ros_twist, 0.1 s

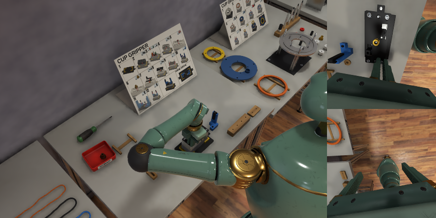R 330 -359 233, 0 0 -100, -77 -64 0, 110. L 356 298 98, 0 0 -100, -92 -40 0, 8. Base. Camera -325 598 1184, 63 -16 -76, -26 -97 0

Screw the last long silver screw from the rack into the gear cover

right_twist: {linear: {x: 0.000, y: 0.000, z: 0.000}, angular: {x: 0.00, y: 0.00, z: 0.00}}
right_gripper: {position: 0.110}
left_twist: {linear: {x: 0.000, y: 0.000, z: 0.000}, angular: {x: 0.01, y: 0.00, z: -2.07}}
left_gripper: {position: 0.000}
cmd_vel: {linear: {x: 0.000, y: 0.000}, angular: {z: 0.00}}
